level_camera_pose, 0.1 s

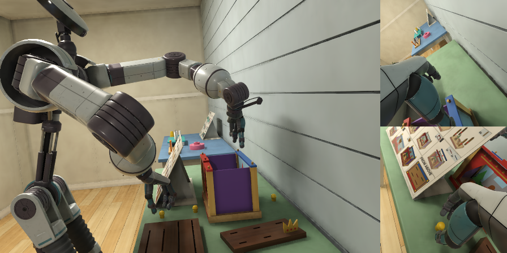R -160 445 1178, 0 100 0, 73 0 68, 39, tips 21 29 153, 30 87 155, 6 88 154. L 199 242 1371, 0 100 0, 8 0 -100, 86, tips 21 14 152, 21 -130 153, 8 -54 93. Base. Camera 1252, -1 11 99, 100 9 0
R460611545500600500573500568039t500500500i500500500m500500500 L550560593500600500508500400086t500500500i500500500m500500500 B500500500

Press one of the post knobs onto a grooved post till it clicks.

R460613544500600500573500568039 L550561593500600500508500400086t501499500
